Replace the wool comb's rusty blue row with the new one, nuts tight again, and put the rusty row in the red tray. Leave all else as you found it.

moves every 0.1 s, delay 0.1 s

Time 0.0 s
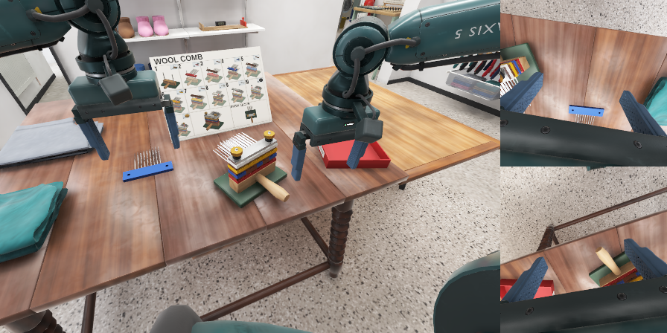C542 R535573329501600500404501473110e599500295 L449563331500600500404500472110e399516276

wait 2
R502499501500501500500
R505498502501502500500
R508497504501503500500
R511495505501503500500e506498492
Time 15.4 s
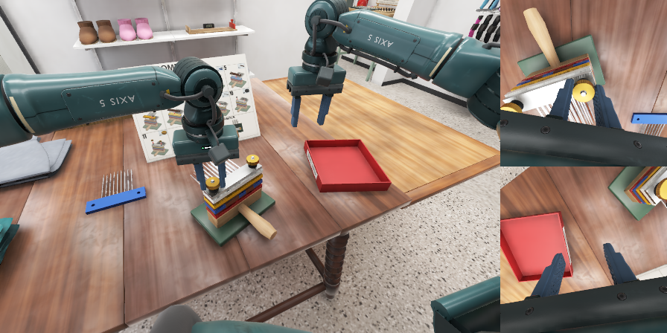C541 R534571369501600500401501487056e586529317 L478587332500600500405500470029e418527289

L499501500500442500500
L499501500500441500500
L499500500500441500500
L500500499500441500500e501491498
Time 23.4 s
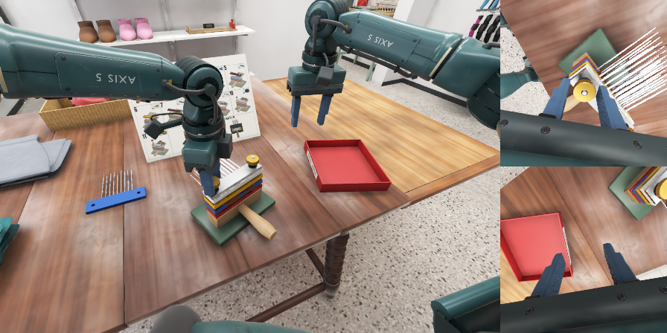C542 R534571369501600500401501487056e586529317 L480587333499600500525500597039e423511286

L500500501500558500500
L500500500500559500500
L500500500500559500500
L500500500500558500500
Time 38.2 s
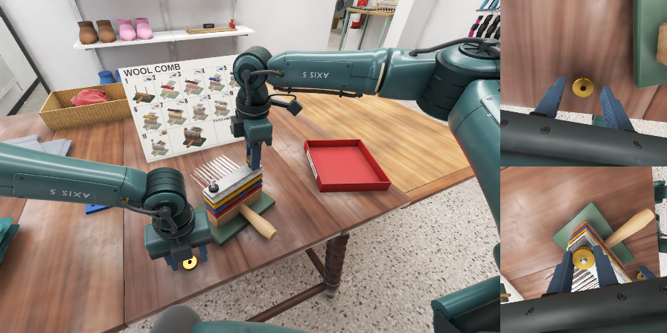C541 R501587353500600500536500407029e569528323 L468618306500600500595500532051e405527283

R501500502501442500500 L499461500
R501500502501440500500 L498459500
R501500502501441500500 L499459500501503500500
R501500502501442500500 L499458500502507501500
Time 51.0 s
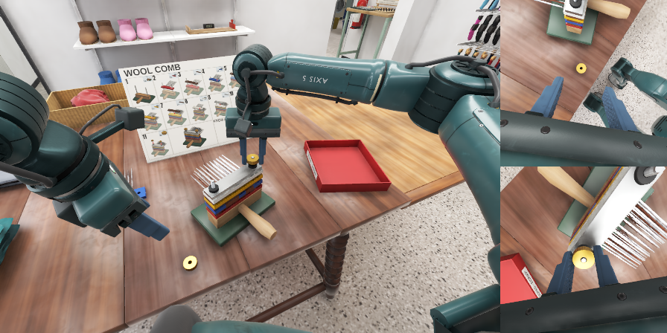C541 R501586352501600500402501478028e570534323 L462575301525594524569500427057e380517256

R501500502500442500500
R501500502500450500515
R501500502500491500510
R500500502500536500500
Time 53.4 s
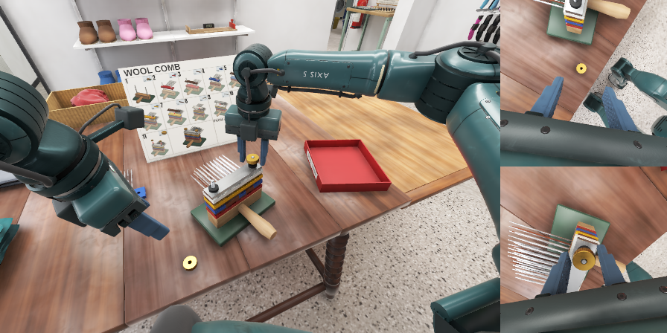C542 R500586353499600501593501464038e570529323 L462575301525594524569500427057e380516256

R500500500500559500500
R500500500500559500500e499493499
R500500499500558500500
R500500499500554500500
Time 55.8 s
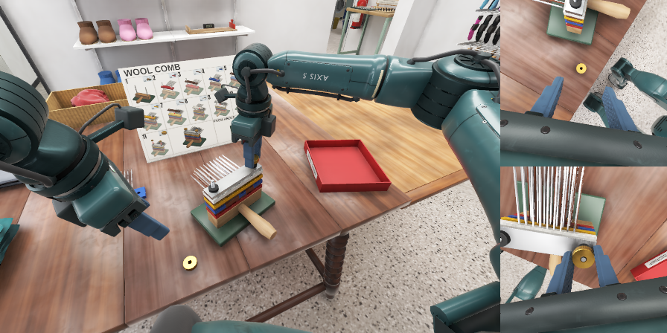C541 R500586352500600499521501598029e570532323 L462575301525594524569500427057e380516256

R500500502500441500500
R500500502501442501500
R500500502500442501500
R500500502500442500500
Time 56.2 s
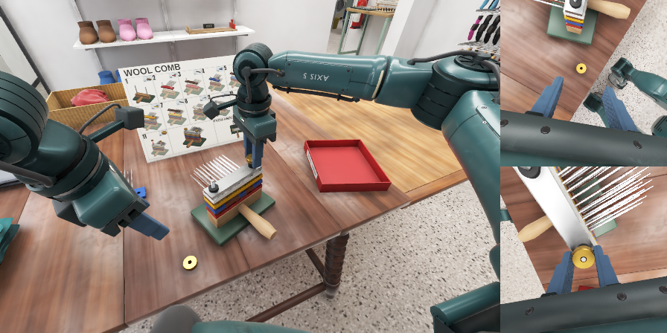C541 R500586352500600499446501584029e570532323 L462575301525594524569500427057e380516256

R500500502501442500500
R500500502501442500500
R500500502501442500500
R500500501501442500500
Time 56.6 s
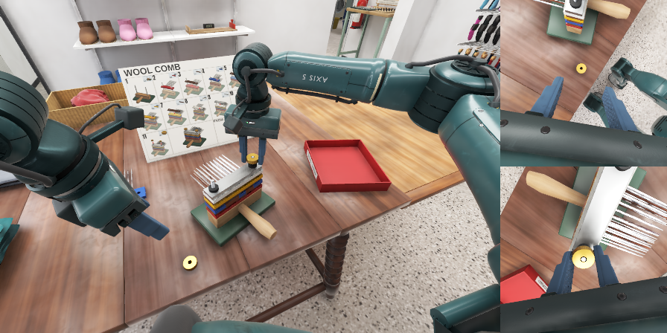C541 R501586352501600499401501512029e570534323 L462575301525594524569500427057e380516256

R500500501501442500500e500499500
R501500501500442500500
R501500502500449500514
R501500502500491500510
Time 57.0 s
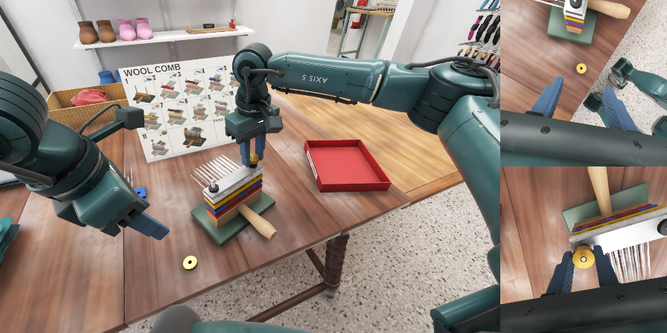C541 R501586352501600500433501426030e570534324 L462575301525594524569500427057e380516256

R501500501500535500500
R500500500500555500500
R500500500500558500500e502497499
R500500500500558500500
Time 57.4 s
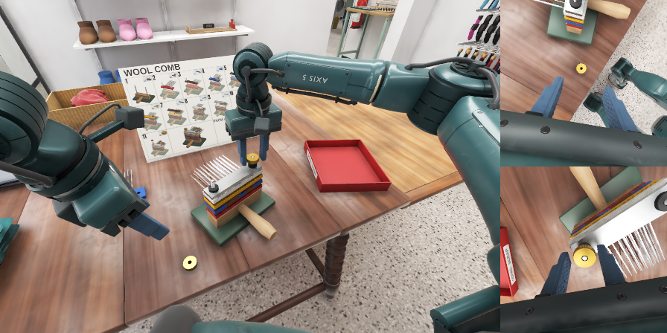C542 R501586352501600500404501474039e570534323 L462575301525594524569500427057e380516256

R500500500500559500500
R500500499500559500500
R499500499500559500500
R500500500500558500500e501494499
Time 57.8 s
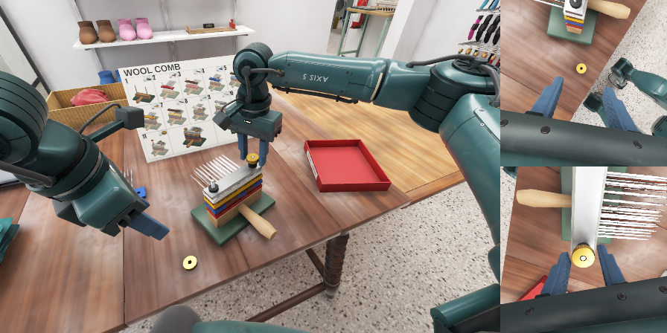C542 R500586352500600499426501567039e570533323 L462575301525594524569500427057e380516256

R500500500500558500500
R500499500500558500500
R500500500500557500500
R500500501501559500500
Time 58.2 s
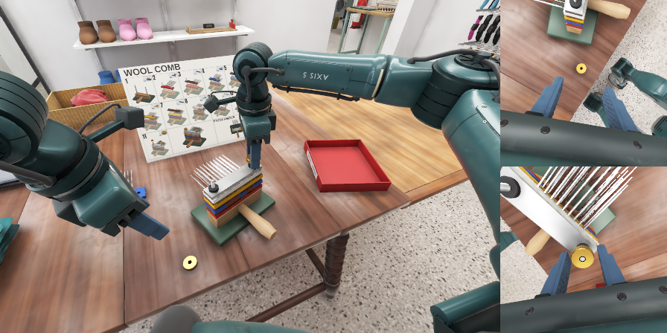C542 R500586352500600499494501600039e570531323 L462575301525594524569500427057e380516256

R500500500501558500500
R500500500500558500500
R500500500500559501500e501494499
R500500500500559501500
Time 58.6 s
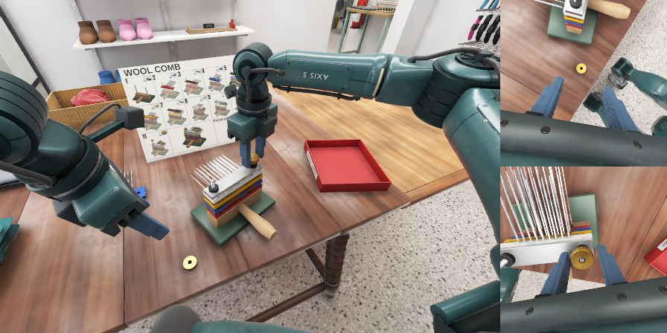C542 R500586353499600500581501558039e570530323 L462575301525594524569500427057e380516256

R500500499500557500500
R500500500500557500500
R500500500500558500500
R500500500499558500500
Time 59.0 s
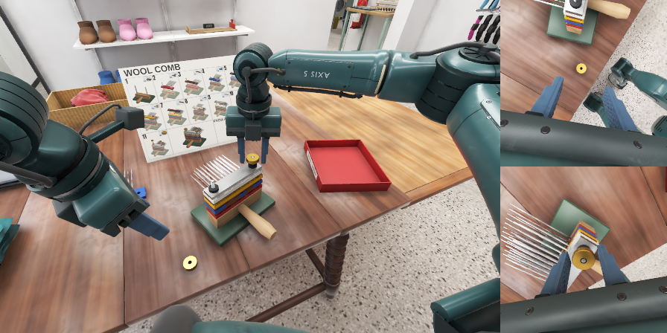C542 R500586353499600501599501486039e570529323 L462575301525594524569500427057e380517256

R499500500500559500500
R500500500500558500500e499493499
R500500499500558500500
R500500500500558500500
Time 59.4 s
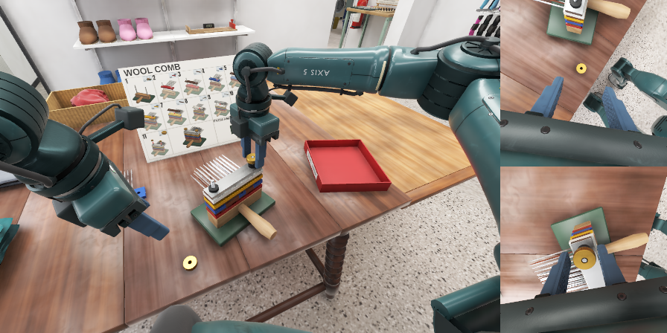C542 R501586353500600501541501409039e569527322 L462575301525594524569500427057e380516256

R500500500500551500461
R500500500500511500500
R500500500500469500500
R500500502500450500500
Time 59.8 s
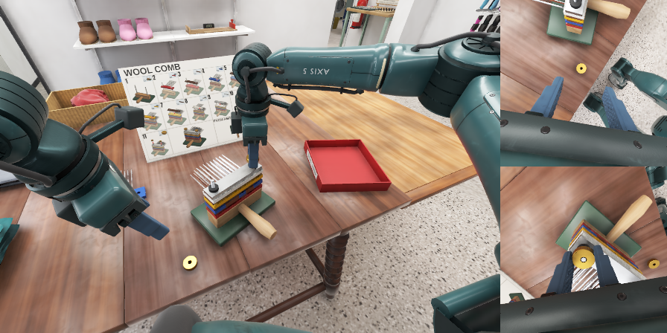C541 R501586353500600501514501401029e569526323 L462575301525594524569500427057e380516256

R501500502500447500500
R501500502500446500500
R500500502500446500500
R500499501500446500500e500500500
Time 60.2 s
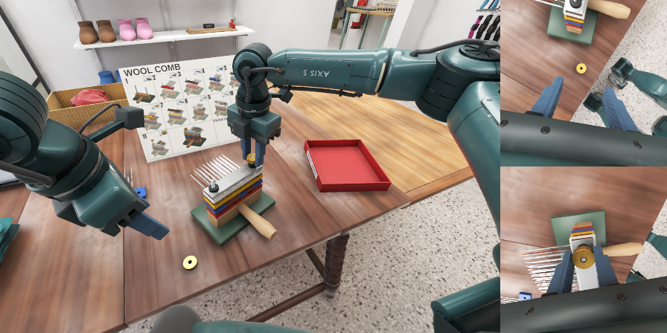C541 R501586353500600501581501442028e570528323 L462575301525594524569500427057e380516256

R500499501500447500500
R500500501500446500500
R501500501500446500500
R501500501500446500500
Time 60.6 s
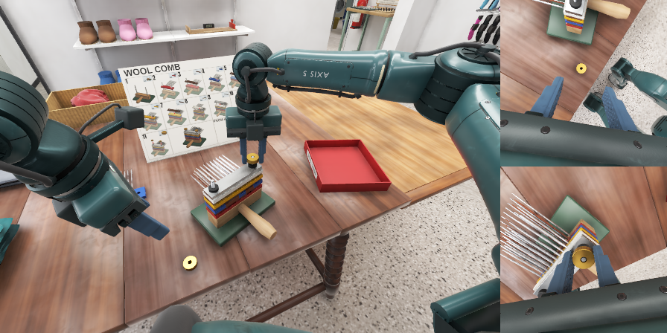C541 R500586353499600500596501529028e570530323 L462575301525594524569500427057e380516256

R501500501501447500500
R500500501501447500500
R500500502500447500500
R501500502500447500500e500500500
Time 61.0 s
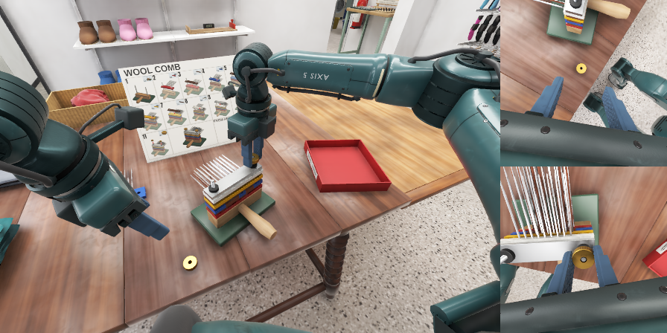C541 R500586352499600499545501589028e570532323 L462575301525594524569500427057e380516256

R501500501501447500500
R501500501501447500500
R501499501500446500500
R501498501500444500500
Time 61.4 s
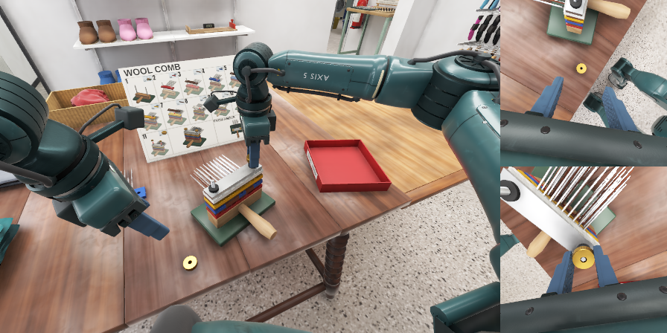C542 R500586352500600499465501594028e570532323 L462575301525594524569500427057e380516256

R501497501501444500500
R501497501501443500500
R501497501500447499500e499498500
R501498501500467499500
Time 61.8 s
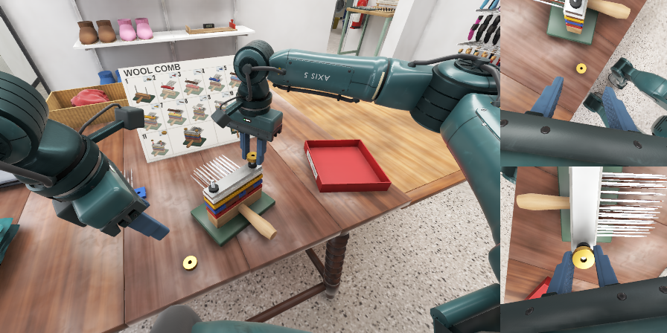C542 R501585351500600499407500536028e570533323 L462575301525594524569500427057e380516256

R501499501500489500500
R501499501500498500500
hold
hold
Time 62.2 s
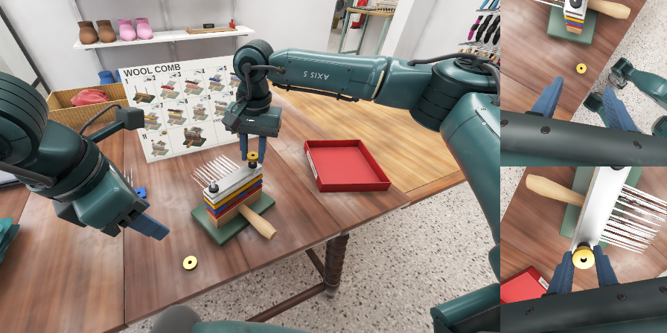C542 R501584352500600499403500526028e570533323 L462575301525594524569500427057e380517256

R501495501
R502489502
R509483505
R520481509
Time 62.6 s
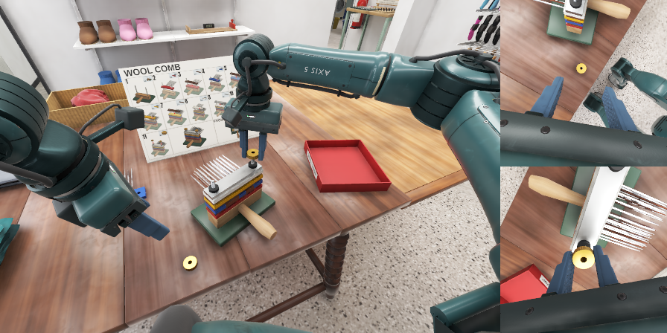C542 R502581352500600499403501526028e570532323 L462575301525594524569500427057e380517256

R533487513
R542495518
R543509518
R538522515
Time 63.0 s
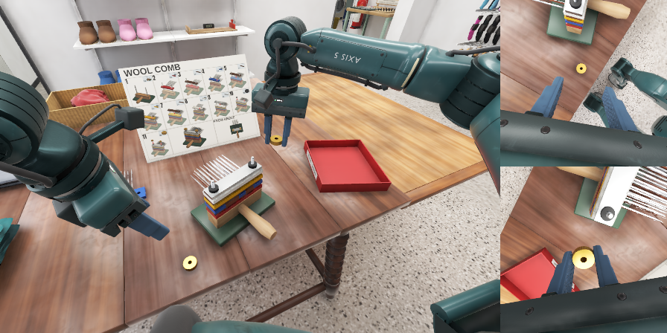C542 R517577359500600500404500527028e579530320 L462575301525594524569500427057e380517256

R526537510
R514549505
R505554501e503517499
R502554500 Le501497499
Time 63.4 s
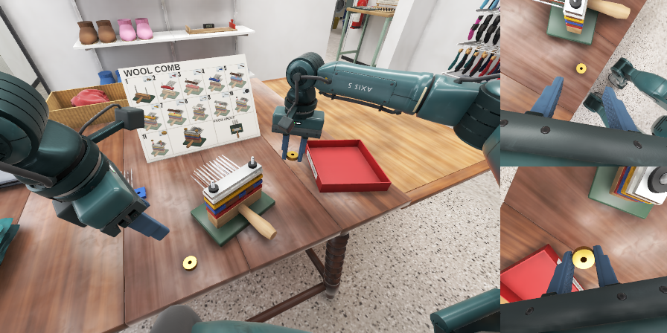C542 R527595362501600499404501527028e586538318 L462575301525594524569500427057e380516256

R501550499
R501546499
R500534500
R499524501
